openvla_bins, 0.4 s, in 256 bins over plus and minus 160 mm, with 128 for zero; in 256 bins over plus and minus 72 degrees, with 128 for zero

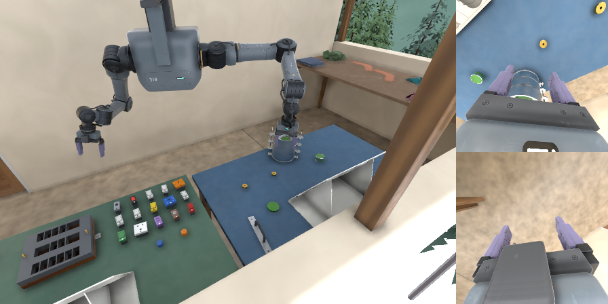R -705 6 1161, -14 89 44, -99 -9 -13, 94. L 284 -37 1129, 2 80 60, -97 -13 20, 72. Base. Camera 835, -3 -80 -60

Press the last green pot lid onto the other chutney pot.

128 128 128 128 128 128 255 107 191 90 128 128 128 196 128 128 128
